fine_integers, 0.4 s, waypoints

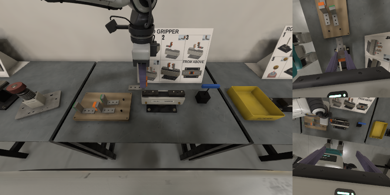R 281 -120 1341, 0 0 -100, 0 -100 0, 128. L 452 13 1015, 0 0 -100, 100 -2 0, 27. Base. Head 0 52. Camera 145 0 1301, 62 0 -79, 0 -100 0
28051,-12011,134095,-31413,2,0,12800,45185,1273,101462,-22398,-21968,8,2712,0,0,0,-15,9081

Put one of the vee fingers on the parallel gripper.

28054,-11977,134124,-31413,3,-2,12800,45252,-1409,101288,-22410,-21990,-13,0,7,7,-2,-18,9056
